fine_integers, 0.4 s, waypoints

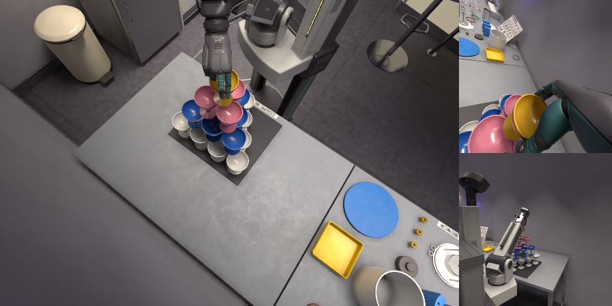R 459 299 404, -3 2 -100, 47 88 1, 89, tips 14 -5 122, 24 100 120, 6 99 123, -8 28 65, -17 31 57. Base. Camera 701 667 981, -22 -27 -94, -85 52 5
45896,29879,40446,-7595,-30163,-250,8905,1434,-455,12205,2421,10016,12025,591,9884,12301,-750,2831,6499,-1716,3133,5673,0,0,0

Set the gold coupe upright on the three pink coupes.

45911,29886,41397,-7596,-30162,-250,9310,1530,-902,12199,2418,10194,11977,588,10319,12296,-863,3030,7387,-1729,3062,6501,-2,1,0
